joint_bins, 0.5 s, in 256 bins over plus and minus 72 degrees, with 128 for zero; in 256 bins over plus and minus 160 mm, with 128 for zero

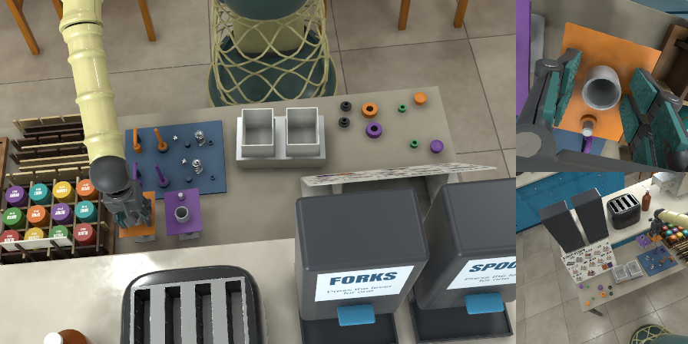R joints 127 24 22 66 -34 -68 8, 931 -367 912, 1 0 -100, 2 -100 0, 51. Torso joints 480. Camera 1534 -13 2289, -46 -3 -89, 5 100 -5

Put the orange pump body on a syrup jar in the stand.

128 128 128 128 128 128 128 53 128
